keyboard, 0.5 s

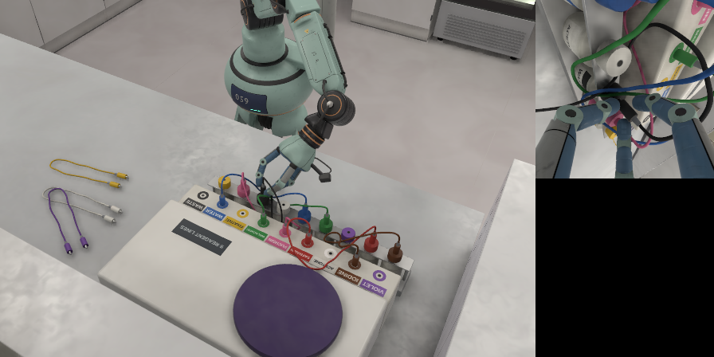R 7 899 884, -63 70 -34, -63 -72 -30, 21, tips 0 -15 147, 18 8 147, -18 9 148. Base. Camera 1027, 1 70 71, 100 -1 0

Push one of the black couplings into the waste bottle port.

> r5 i1 l2 z3 thumb 0 -5 0 index 0 1 0
